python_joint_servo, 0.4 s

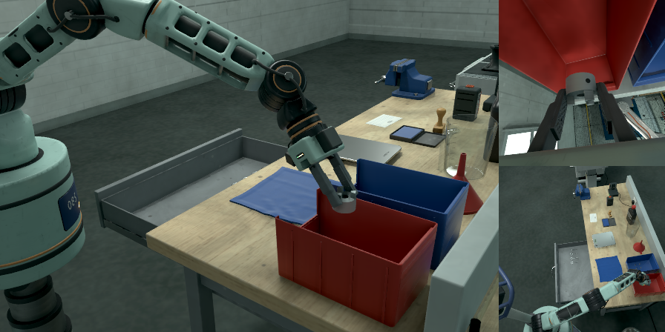R joints 36 57 20 66 -61 35 -115, 752 -412 309, 40 -49 -77, 77 64 -1, 38. Torso joints 230. Camera 529 -1110 701, 8 91 -41, 99 -10 -4
arm.servo_j([0.626, 0.991, 0.357, 1.150, -1.071, 0.603, -2.001])
arm.gripper.move(0.038)
torso.move(0.230)

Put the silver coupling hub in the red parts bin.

arm.servo_j([0.640, 1.010, 0.369, 1.127, -1.066, 0.588, -2.037])
arm.gripper.move(0.028)
